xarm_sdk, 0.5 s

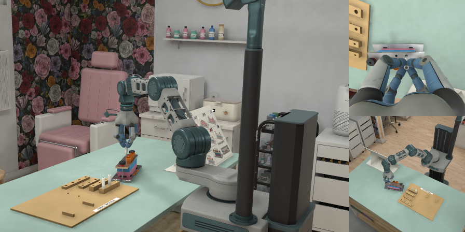R 665 -213 986, 0 0 -100, -40 -92 0, 8, tips 0 -14 157, 13 0 157, 0 13 157, -14 0 157. Base. Camera -502 1385 1522, 49 -85 -20, -86 -50 3
arm.set_servo_cartesian([665.5, -213.1, 986.1, 179.8, 0.0, -23.7])
arm.set_gripper_position(41)
arm.move_thumb(0.0, -14.0, 156.7)
arm.move_index(12.7, 0.0, 156.7)
arm.move_middle(0.0, 12.7, 157.2)
arm.move_ring(-14.0, 0.0, 157.0)
base.move(0.0, 0.0, 0.0)

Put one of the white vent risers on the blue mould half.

arm.set_servo_cartesian([666.1, -211.1, 973.7, 179.8, 0.0, -23.7])
arm.set_gripper_position(0)
arm.move_thumb(0.0, -4.8, 152.3)
arm.move_index(0.6, 0.0, 150.6)
arm.move_middle(0.0, -2.1, 149.6)
arm.move_ring(0.1, 0.0, 149.6)
